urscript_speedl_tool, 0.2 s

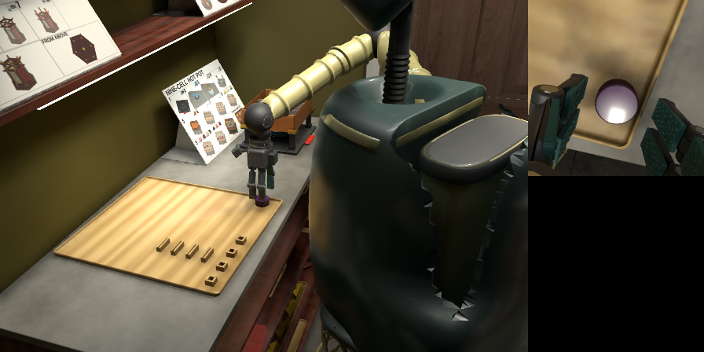R -29 769 1350, 0 100 0, 35 0 94, 62. Base. Camera 828, -1 47 88, 100 3 0

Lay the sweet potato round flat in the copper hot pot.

speedl(in_tool([0.003, -0.001, 0.051, 0.00, 0.00, 0.00]), a=5)
rq_move(114)
set_base([0.000, 0.000, 0.00])
